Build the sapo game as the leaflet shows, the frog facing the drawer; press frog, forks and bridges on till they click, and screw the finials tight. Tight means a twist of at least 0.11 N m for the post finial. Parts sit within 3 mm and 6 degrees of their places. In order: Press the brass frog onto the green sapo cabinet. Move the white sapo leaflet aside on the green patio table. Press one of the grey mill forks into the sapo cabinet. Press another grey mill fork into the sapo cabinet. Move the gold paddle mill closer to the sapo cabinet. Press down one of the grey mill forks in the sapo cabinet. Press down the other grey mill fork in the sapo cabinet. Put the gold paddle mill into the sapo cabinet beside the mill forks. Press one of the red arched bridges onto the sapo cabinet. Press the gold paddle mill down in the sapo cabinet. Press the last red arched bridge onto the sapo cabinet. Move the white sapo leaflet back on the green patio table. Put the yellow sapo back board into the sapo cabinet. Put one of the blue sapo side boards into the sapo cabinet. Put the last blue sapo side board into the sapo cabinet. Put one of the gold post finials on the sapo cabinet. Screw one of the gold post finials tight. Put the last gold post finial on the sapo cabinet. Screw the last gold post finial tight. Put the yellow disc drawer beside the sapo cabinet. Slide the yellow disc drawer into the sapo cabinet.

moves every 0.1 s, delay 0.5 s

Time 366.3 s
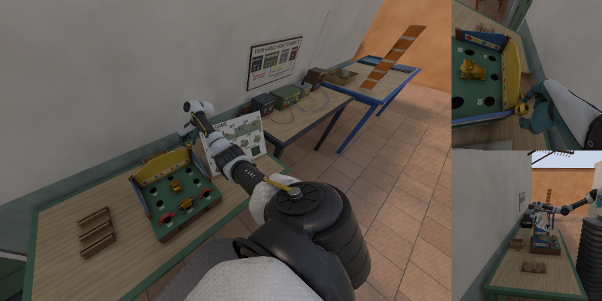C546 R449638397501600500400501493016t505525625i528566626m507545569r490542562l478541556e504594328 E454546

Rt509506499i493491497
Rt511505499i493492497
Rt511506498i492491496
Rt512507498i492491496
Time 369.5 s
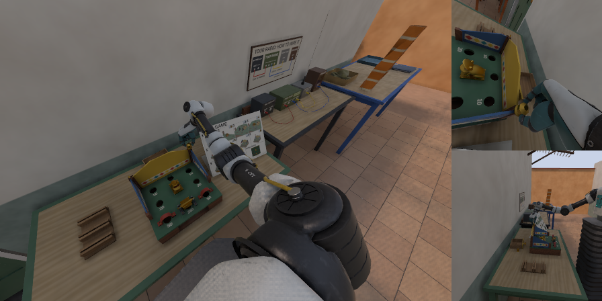C546 R449638397501600500400501493012t515528625i517565626m507545569r490542562l478541556e504594328 E454546

Rt484505500i515495500
Rt485508499i513493499
Rt494509499i506492499
Rt503510499i498490498
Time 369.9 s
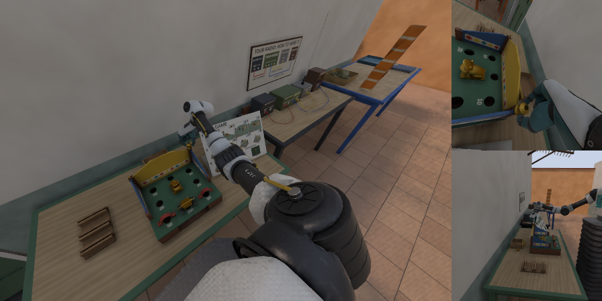C546 R449638397501600500400501493018t517524625i515568626m507545569r490542562l478541556e504594328 E454546

Rt509511499i494488497
Rt510507500i493490498
hold
Rt510506499i494492497
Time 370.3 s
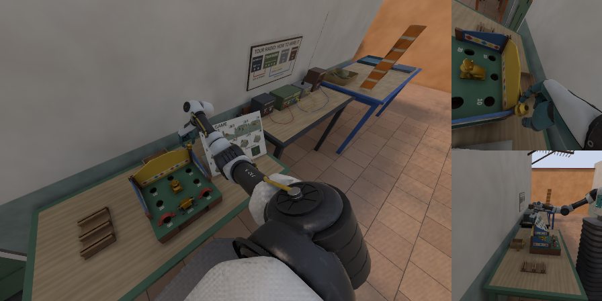C546 R449638397501600500400501493010t500529625i532563625m507545569r490542562l478541556e503594328 E454546

Rt510506498i493491496
Rt511507498i492491496
Rt512507498i492491496
Rt512509497i493490496
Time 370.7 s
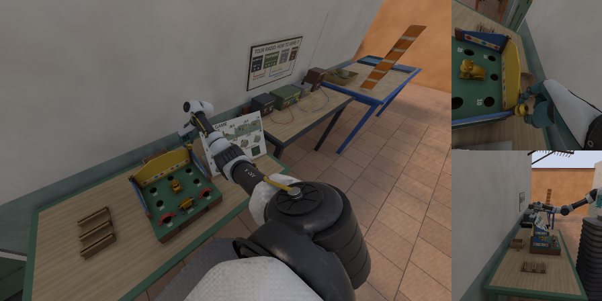C546 R449638397501600500400501493004t503534625i530560626m507545569r490542562l478541556e504594328 E454546

Rt511510497i494489496
Rt509512497
Rt505500500i497500500
Rt503497500i499502500
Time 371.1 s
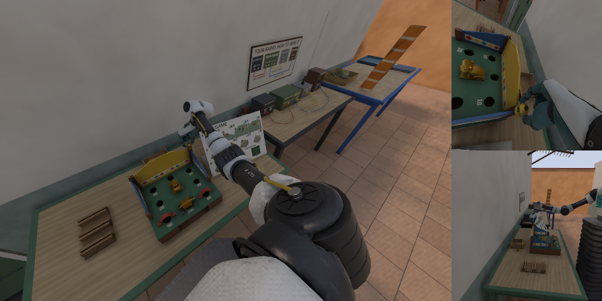C546 R449638397501600500400501493009t507530625i524563626m507545569r490542562l478541556e504594328 E454546

Rt502496500i499504500
Rt499497500i502503500
Rt491499500i508501500
Rt485503500i514496500
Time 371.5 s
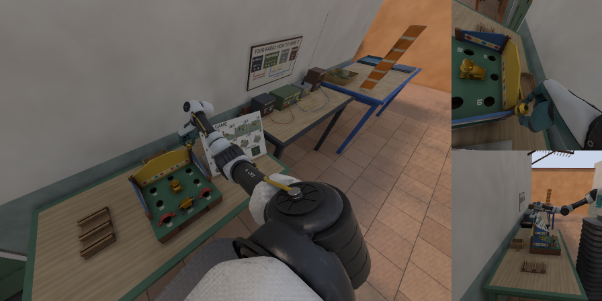C546 R449638397501600500400501493013t516527625i516565625m507545569r490542562l478541556e504594328 E454546

Rt483507500i515493500
Rt490508499i509492499
Rt499510499i501491498
R500498498t507512499i495489498
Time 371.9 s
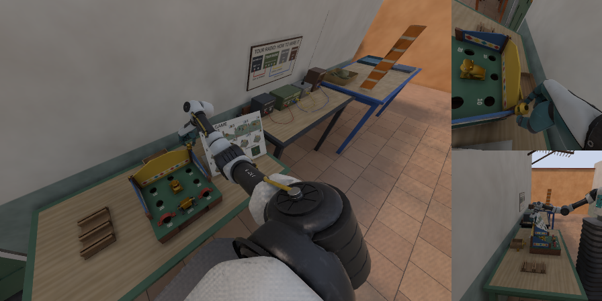C546 R449638397501600500400501493019t517524625i516569626m507545569r490542562l478541556e503594328 E454546

Rt510511499i493488497
Rt510506500i494491498
Ri494491497
Rt510505499i493491497
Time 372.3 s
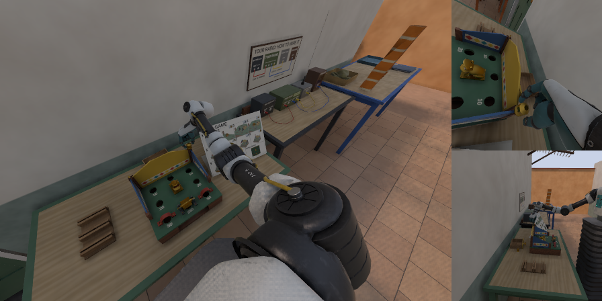C546 R449638397501600500400501493008t499530625i532562625m507545569r490542562l478541556e503594328 E454546

Rt511506498i492491496
Rt512507498i492491496
Rt513508497i493491496
Rt512510497i494490496
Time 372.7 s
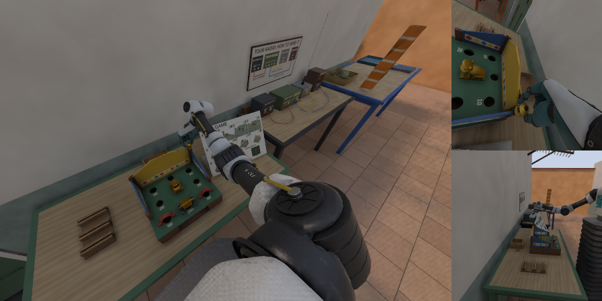C546 R449638397501600500400501493004t503534625i530560626m507545569r490542562l478541556e503594328 E454546

Rt511511496i495489496
Rt508512497
Rt503498500i497501500
Rt502496500i499504500
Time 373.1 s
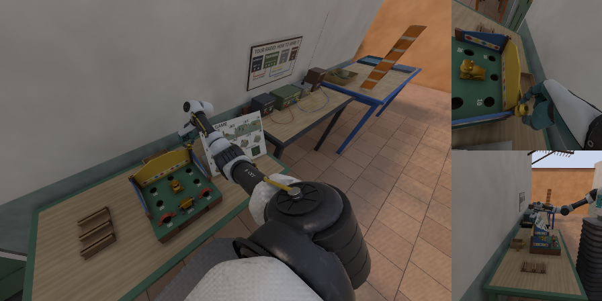C546 R449638397501600500400501493010t508529625i523563626m507545569r490542562l478541556e504594328 E454546

Rt500496500
Rt495497500i506502500
Rt487501500i512498500
Rt484506500i516494500
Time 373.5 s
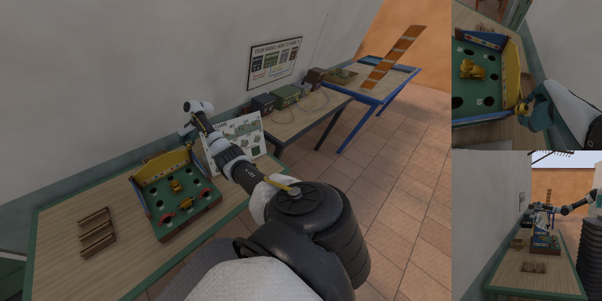C546 R449638397501600500400501493013t517528625i516565625m507545569r490542562l478541556e504594328 E454546

Rt487509500i512492500
Rt496509499i504492499
Rt504511499i496490498
Rt509511499i493488497
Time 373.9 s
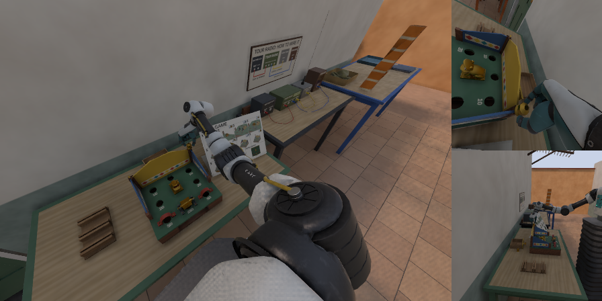C546 R449638397501600500400501493019t514523625i518569626m507545569r490542562l478541556e503594328 E454546

Rt510506500i494490498
Ri494491497
Rt510506499i493492497
Rt510506498i492492496
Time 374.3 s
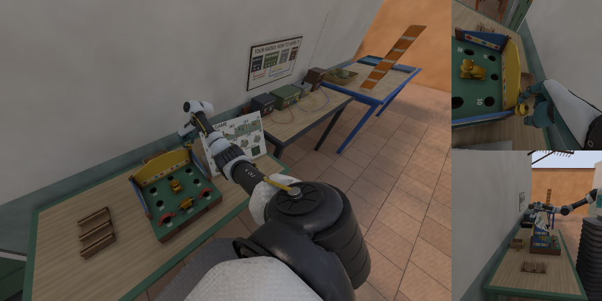C546 R449638397501600500400501493005t500533625i532560625m507545569r490542562l478541556e503594328 E454546

Rt511507498i492491496
Rt512508497i493491496
Rt512509497i494490496
Rt511511497i495489496
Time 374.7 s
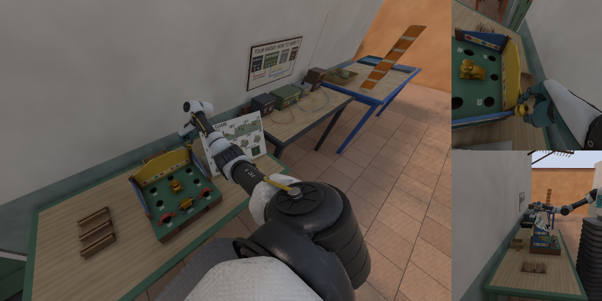C546 R449638397501600500400501493004t503533625i530560626m507545569r490542562l478541556e503594328 E454546

hold
Rt504499500i497500500
Rt502497500i498503500
Rt502495500i499504500
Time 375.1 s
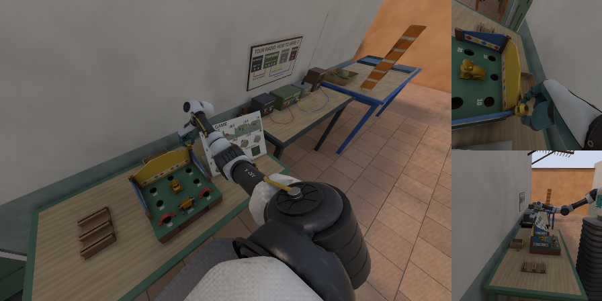C546 R449638397501600500400501493011t510529625i521564626m507545569r490542562l478541556e504594328 E454546

Rt498497500i503503500
Rt490500500i510500500
Rt484505500i515495500
Rt484508499i514492499
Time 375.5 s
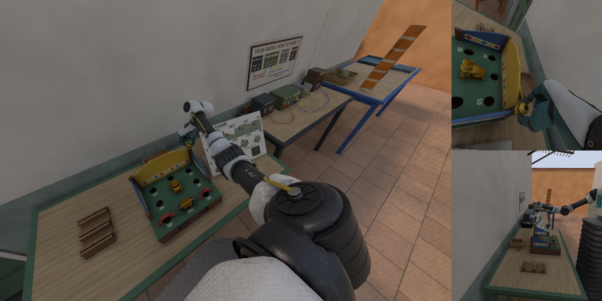C546 R449638397501600500400501493014t516527625i515566626m507545569r490542562l478541556e504594328 E454546

Rt492508499i507492499
Rt501510499i499491498
Rt508511500i494489498
Rt509511499i493488497
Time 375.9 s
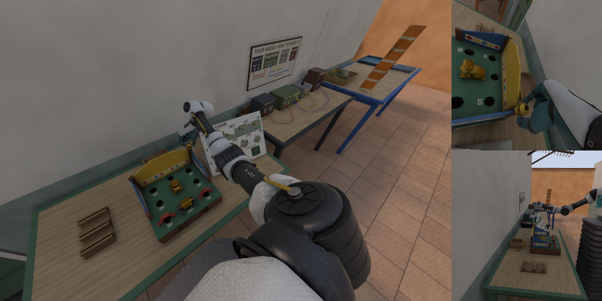C546 R449638397501600500400501493018t511524625i522568626m507545569r490542562l478541556e503594328 E454546

Rt509506500i494491498
Rt509505499i494492497
Rt510505499i493492497
Rt511506498i492492496
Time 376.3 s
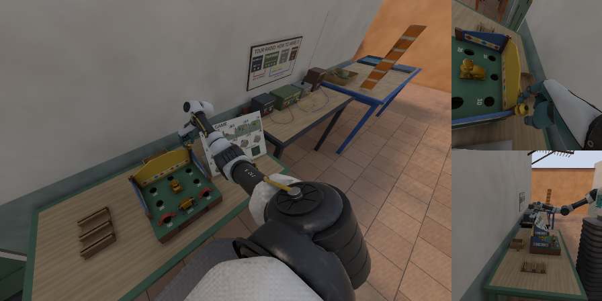C546 R449638397501600500400501493004t501534624i531560625m507545569r490542562l478541556e503594328 E454546

Rt512507498i492491496
Rt512508497i493490496
Rt511510497i494489496
Rt510511497
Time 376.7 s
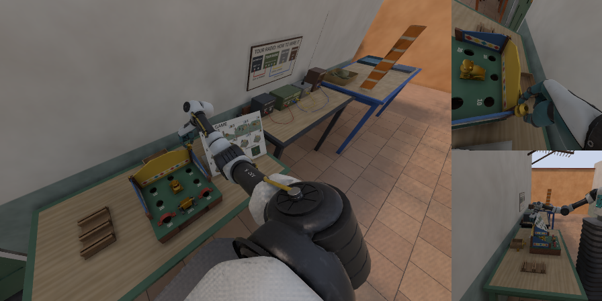C546 R449638397501600500400501493005t504533625i529560626m507545569r490542562l478541556e503594328 E454546

Rt508512497i498488497
Rt503498500i498502500
Rt503495500i499504500
Rt500496500i501504500
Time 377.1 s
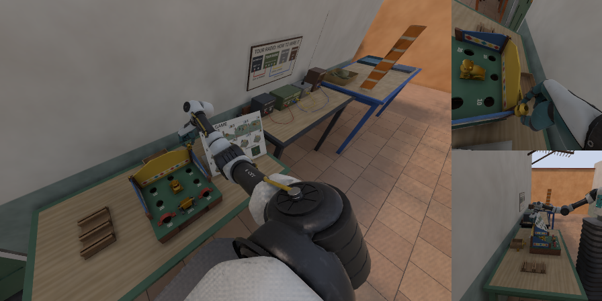C546 R449638397501600500400501493012t511528625i520564626m507545569r490542562l478541556e504594328 E454546

Rt493498500i507501500
Rt485503500i513497500
Rt483507500i515493500
Rt489508499i511492499
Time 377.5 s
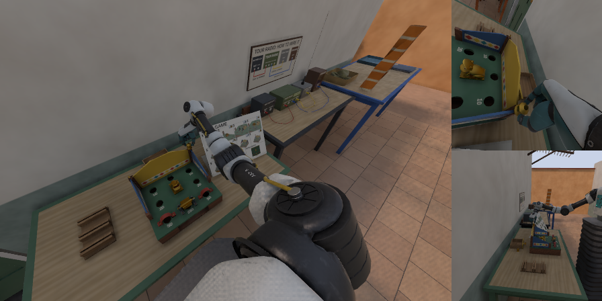C546 R449638397501600500400501493015t517526625i515566626m507545569r490542562l478541556e504594328 E454546

Rt498509499i503492499
Rt506511499i496490498
Rt509511499i493488497
Rt509506500i493491498
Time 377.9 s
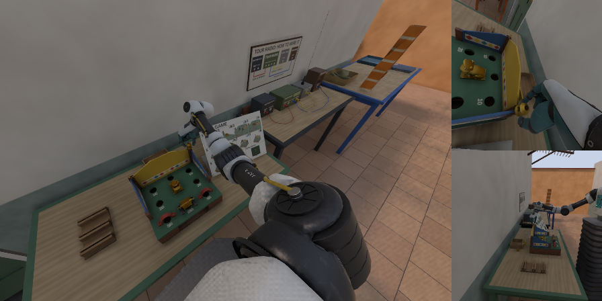C546 R449638397501600500400501493016t507525625i525567626m507545569r490542562l478541556e503594328 E454546

Rt509506499i493491497
Rt510506499i493492497
Rt510507498i493491496
Rt512507498i493491496
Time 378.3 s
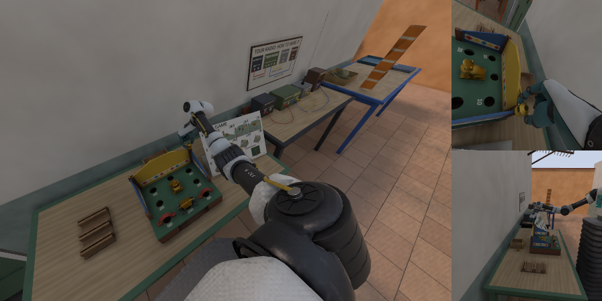C546 R449638397501600500400501493003t502534625i531559625m507545569r490542562l478541556e503594328 E454546

Rt512509497i493490496
Rt511510497i493490496
Rt510511497i494489496
Rt508512497
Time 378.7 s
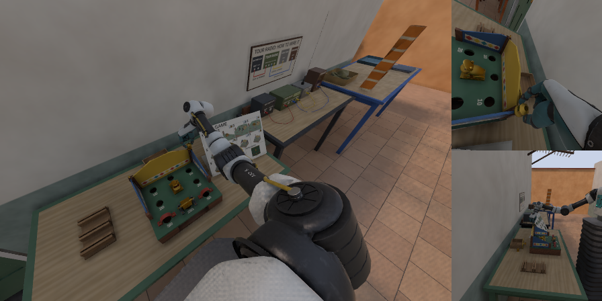C546 R449638397501600500400501493007t505532625i527561626m507545569r490542562l478541556e503594328 E454546

Rt504499500i498500500
Rt502496500i499503500
Rt501495500i500504500
Rt496497500i505503500
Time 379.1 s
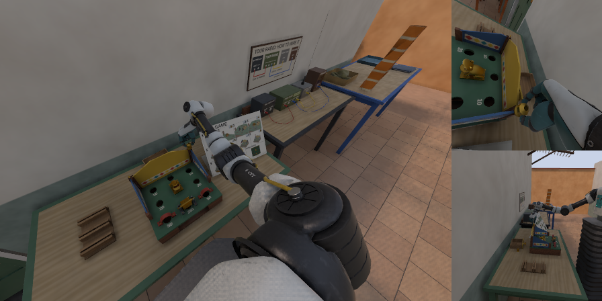C546 R449638397501600500400501493012t513528625i518565626m507545569r490542562l478541556e504594328 E454546

Rt488501500i511500500
Rt483506500i515495500
Rt485508499i513492499
Rt494509499i506491499
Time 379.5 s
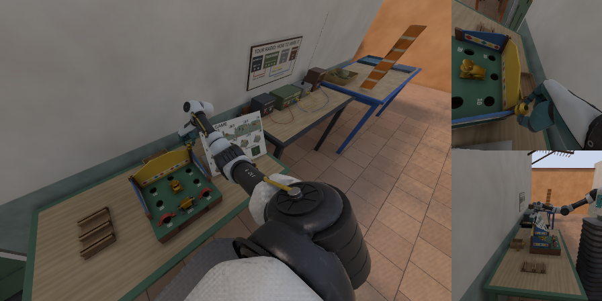C546 R449638397501600500400501493016t518525625i515567626m507545569r490542562l478541556e504594328 E454546

Rt503510499i498490498
Rt509511499i494489497
Rt510507500i493490498
Ri494491498
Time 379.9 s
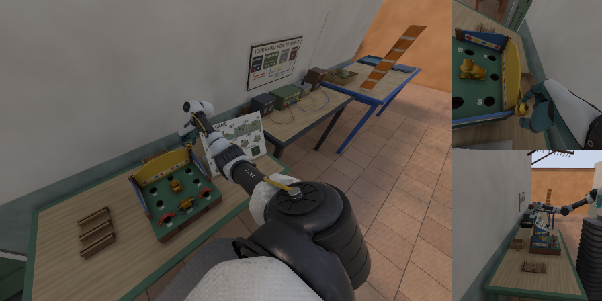C546 R449638397501600500400501493014t503526625i528566626m507545569r490542562l478541556e503594328 E454546

Rt510505499i494492497
Rt510506498i493491496
Rt511506498i492492496
Rt512507497i492491496
